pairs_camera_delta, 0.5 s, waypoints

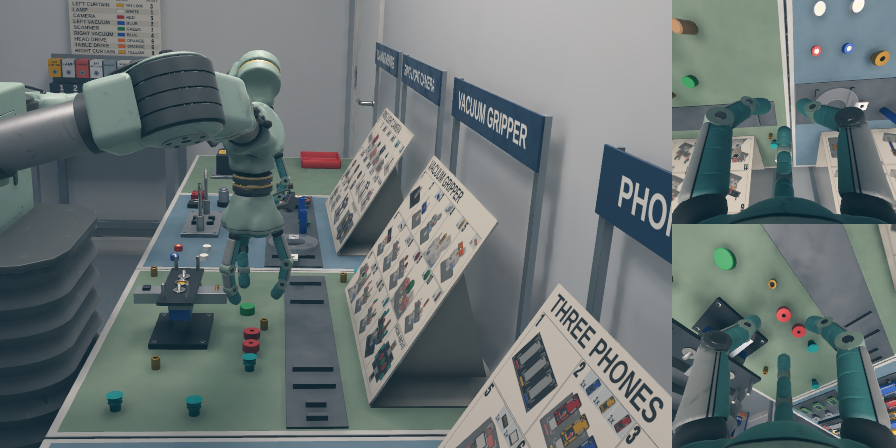R -130 95 1160, -4 96 28, 41 27 -87, 59, tips 0 -39 152, 32 19 152, -32 18 152. L -152 -47 1452, -4 96 28, -50 -26 83, 35, tips 0 25 147, 23 -13 146, -22 -13 146. Base. Camera 523, 4 -96 -28

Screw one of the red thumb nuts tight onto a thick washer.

R: position x=+0 y=+2 z=+1 grip=-22 thumb thumb_x=+0 thumb_y=+12 thumb_z=-6 index index_x=-8 index_y=-5 index_z=-5 middle middle_x=+8 middle_y=-5 middle_z=-5 | L: position x=+0 y=+0 z=+0 grip=+1 thumb thumb_x=+0 thumb_y=+0 thumb_z=+0 index index_x=+0 index_y=+0 index_z=+0 middle middle_x=+0 middle_y=+0 middle_z=+0 | base forward=+0 left=+0 turn_left=+0.0
